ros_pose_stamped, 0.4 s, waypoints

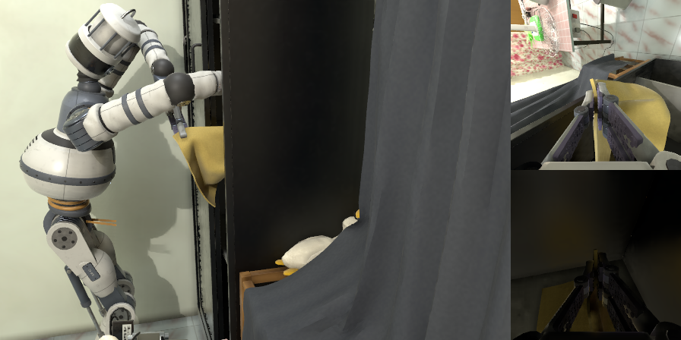R 702 -237 1042, 83 -19 -53, -23 -97 1, 3. L 283 -224 1028, 14 -68 -72, 0 73 -69, 3. Camera 113 -1760 1406, 23 92 -31, 97 -25 -1
right_pose: {position: {x: 0.7021, y: -0.2374, z: 1.0417}, orientation: {x: 0.869, y: -0.098, z: 0.482, w: 0.058}}
right_gripper: {position: 0.0030}
left_pose: {position: {x: 0.2830, y: -0.2237, z: 1.0276}, orientation: {x: -0.024, y: 0.927, z: -0.368, w: 0.065}}
left_gripper: {position: 0.0027}

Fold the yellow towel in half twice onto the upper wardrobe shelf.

right_pose: {position: {x: 0.7016, y: -0.2210, z: 1.0288}, orientation: {x: 0.876, y: -0.076, z: 0.475, w: 0.044}}
right_gripper: {position: 0.0004}
left_pose: {position: {x: 0.2814, y: -0.2117, z: 1.0145}, orientation: {x: -0.022, y: 0.919, z: -0.388, w: 0.061}}
left_gripper: {position: 0.0000}
